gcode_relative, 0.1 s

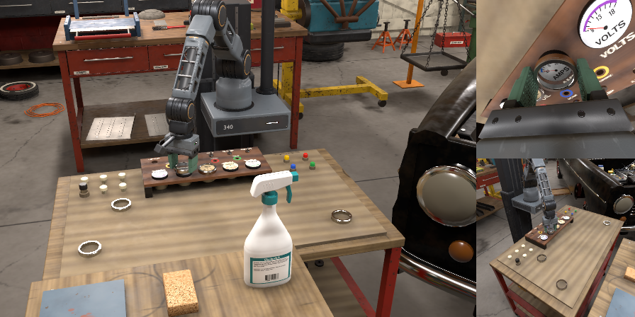R 457 -253 92, 1 -1 -100, -61 -79 0, 58. Base. Camera 1905 -407 845, -87 20 -45, 23 97 0

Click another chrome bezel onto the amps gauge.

G91 G1 X-0.2 Y-0.2 Z-1.6 A0.0 B0.0 C0.0 S46.0
